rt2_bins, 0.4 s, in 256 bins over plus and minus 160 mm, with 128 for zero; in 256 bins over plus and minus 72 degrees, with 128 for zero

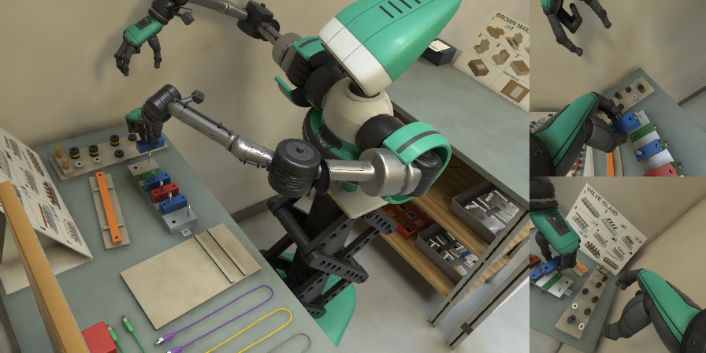R 450 -430 1122, 2 1 -100, 99 11 2, 79, tips 15 0 124, 24 94 125, 6 94 126, -10 41 66, -21 39 59. L 491 -250 1012, 0 1 -100, -11 99 1, 19, tips 16 -30 124, 23 -64 125, 7 -64 125, -10 -43 56, -22 -42 51. Base. Camera 800 638 1801, -46 -57 -68, -85 50 16

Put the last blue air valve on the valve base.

0 128 128 128 128 128 128 45 128 128 128 128 128 128 128 128 128 128 128 128 128 128 128 128 124 85 128 128 130 244 128 128 128 128 128 128 128 128 128 128 128 128 128 128 128 128 128 128
